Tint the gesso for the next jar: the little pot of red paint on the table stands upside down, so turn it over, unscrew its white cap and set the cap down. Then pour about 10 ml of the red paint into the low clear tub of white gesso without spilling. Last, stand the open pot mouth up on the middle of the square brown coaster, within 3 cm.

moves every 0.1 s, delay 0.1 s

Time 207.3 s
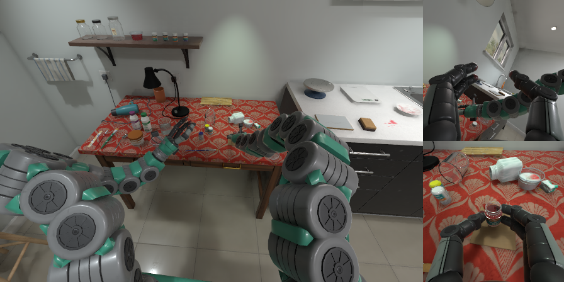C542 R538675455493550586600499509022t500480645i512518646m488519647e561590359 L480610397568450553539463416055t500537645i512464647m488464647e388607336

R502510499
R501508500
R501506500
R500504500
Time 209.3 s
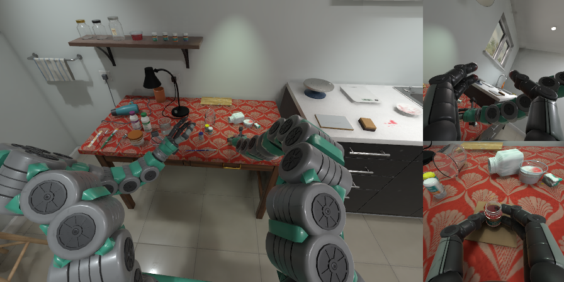C542 R539680455493549587600498509021t500480645i512518646m488519647e561595360 L480610397568450553539463416055t500537645i512464647m488464647e388607336

R500501500t500506498i500495499m500495499
Rt500499500i500501500m500501500
Rt500499500
Rt500499500i500502500m500502500
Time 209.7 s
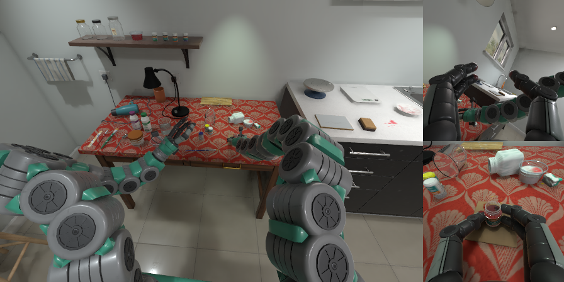C542 R539680455493549587600498509024t500478646i512519647m488520647e561595360 L480610397568450553539463416055t500537645i512464647m488464647e388607336

R500500500t500499500i500503500m500503500
Rt500496500i500505500m500506501
R501500499t500490499i500510500m500512500
R501496495t500485500i500514500m500519500
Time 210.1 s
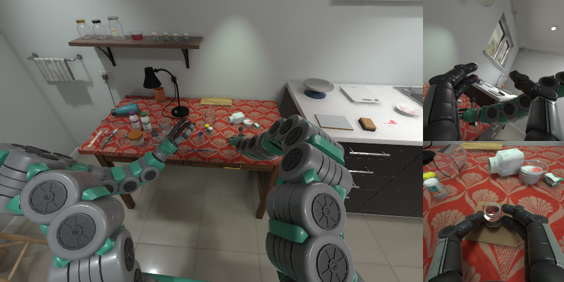C542 R539680454493550587600499509030t500475646i512523647m488522647e561595360 L480610397568450553539463416055t500537645i512464647m488464647e388607336

R501490489t500485500i500516500m500524499
R502483482m500514499
R504476477m500504500
R507467473m500498500
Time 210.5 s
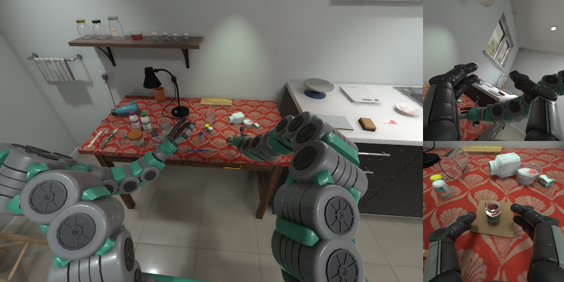C542 R540674449493550587600499509064t500460646i512538647m488544646e564591357 L480610397568450553539463416055t500537646i512464647m488464647e388607336

R509460472
R510462472m500498500
R509464476
R506474481
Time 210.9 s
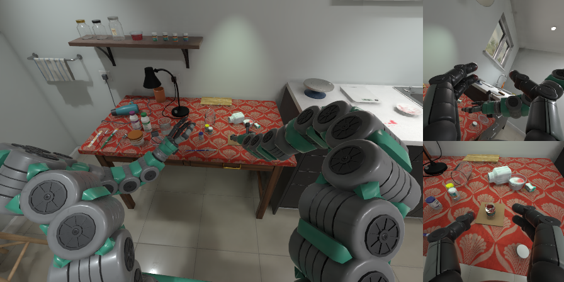C542 R543659437493549587600499509065t500459646i512540647m488541646e572577347 L480610397568450553539463416055t500537645i512464647m488464647e388607336

R505481489
R503491495
hold
hold
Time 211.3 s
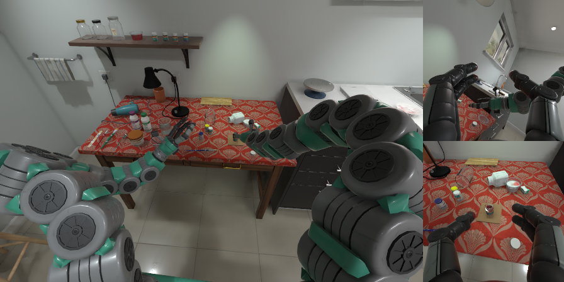C542 R545652432493549587600499509065t500459646i512540647m488541646e576569341 L480610397568450553539463416055t500537645i512464647m488464647e388607336

hold
hold
hold
hold
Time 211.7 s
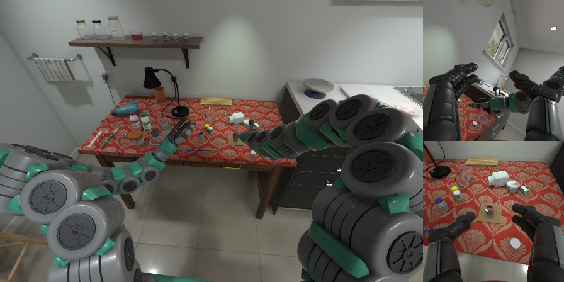C542 R545652432493550587600499509065t500459646i512540647m488541646e576569341 L480610397568450553539463416055t500537645i512464647m488464647e388607336

hold
hold
hold
hold
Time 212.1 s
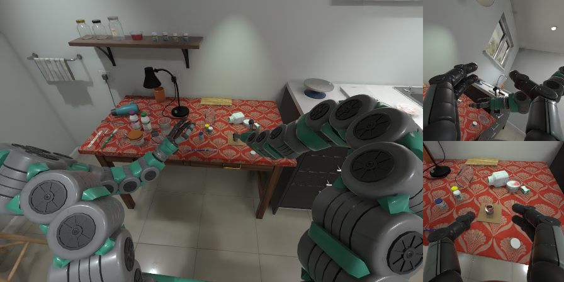C542 R545652432492550587600499509065t500459646i512540647m488541646e576569341 L480610397568450553539463416055t500537645i512464647m488464647e388607336

hold
hold
hold
hold
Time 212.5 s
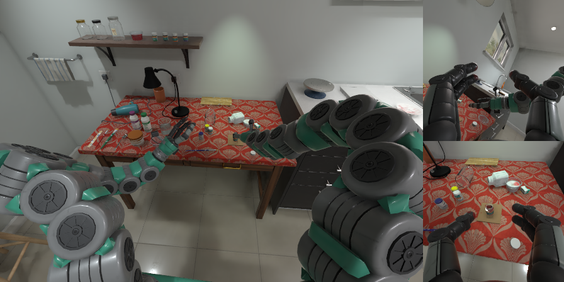C542 R545652432492550587600499509065t500459646i512540647m488541646e576569341 L480610397568450553539463416055t500537645i512464647m488464647e388607336

hold
hold
hold
hold
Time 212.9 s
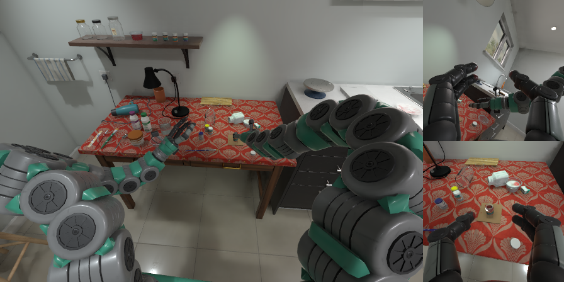C542 R545652432492550587600499509065t500459646i512540647m488541646e576569341 L480610397568450553539463416055t500537645i512464647m488464647e388607336

hold
hold
hold
hold
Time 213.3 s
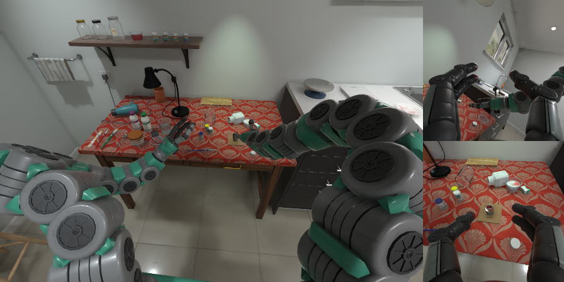C542 R545652432492550587600499509065t500459646i512540647m488541646e576569341 L480610397568450553539463416055t500537645i512464647m488464647e388607336

done
